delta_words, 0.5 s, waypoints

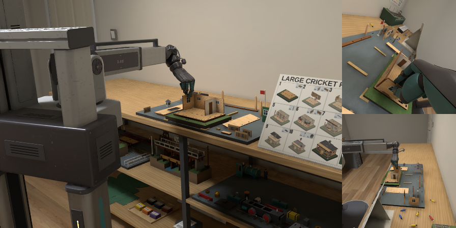R 65 432 1865, 2 100 1, 67 0 -75, 0, tips 16 38 121, 23 53 121, 7 54 122, -8 29 66, -17 31 58. Base. Camera 550, -1 27 96, 100 5 0

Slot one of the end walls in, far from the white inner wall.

R down 6 near 1 close 1t500504499i499498499m500498499r500499499l501500501 B500500500
